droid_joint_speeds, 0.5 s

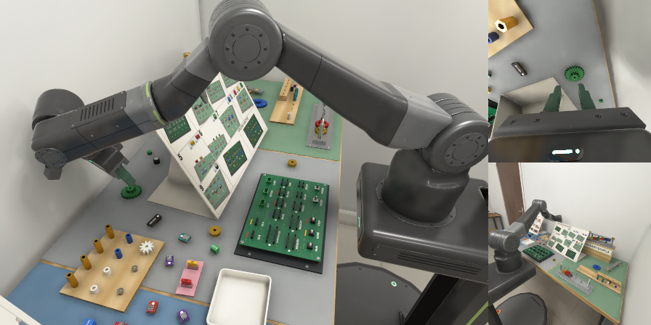R joints -20 71 38 -16 86 -45, 727 114 870, -14 -35 -93, 93 -37 0, 33. Torso joints 460. Camera 305 602 1372, 20 -76 -62, -97 -26 1

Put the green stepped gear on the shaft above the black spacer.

[-0.01, 0.04, 0.01, -0.12, -0.02, -0.12, 0.70, 0.000]
